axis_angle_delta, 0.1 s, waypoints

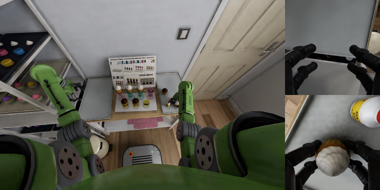R 476 -348 26, 4 -6 -100, 79 61 0, 34, tips 19 -25 146, 18 25 147, -18 25 146, -18 -24 146. L 510 406 229, 21 0 -98, -98 0 -21, 57, tips 18 36 147, 18 -36 147, -18 -36 147, -18 36 147. Base. Camera 103 -6 781, 54 -5 -84, -9 -100 0

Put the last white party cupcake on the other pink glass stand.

right position: 0.1 0.2 0.8; gripper: 1.9; thumb: 0.0 0.5 -0.1; index: 0.0 -0.9 -0.2; middle: 0.0 -0.8 -0.2; ring: 0.0 0.9 -0.3
left position: 0.0 0.1 0.0; rotation: -0.94 0.34 -0.06 0.3; gripper: 5.7; index: 0.0 -0.1 -0.1; middle: 0.0 0.0 0.0; ring: 0.0 0.1 0.0
base: 0.1 0.0 0.0
